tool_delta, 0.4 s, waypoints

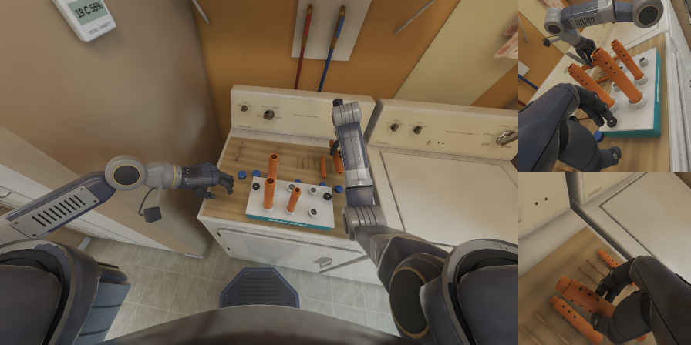R 315 533 466, -21 97 13, 98 20 7, 20, tips 15 30 124, 24 64 126, 6 64 125, -10 41 59, -21 40 54. L -116 463 249, 26 96 9, -90 27 -33, 35, tips 15 -22 125, 24 -72 126, 7 -72 126, -10 -40 66, -21 -39 60. Base. Head 0 55. Camera 1564, 0 82 57, 100 0 0

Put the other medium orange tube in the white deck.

R476434437544525456485t503522492i498488496m500490496r500501498l500501498 L500500500500500500501t499501500i500499500m500500500r500500500l500499499 B500500500 E499500
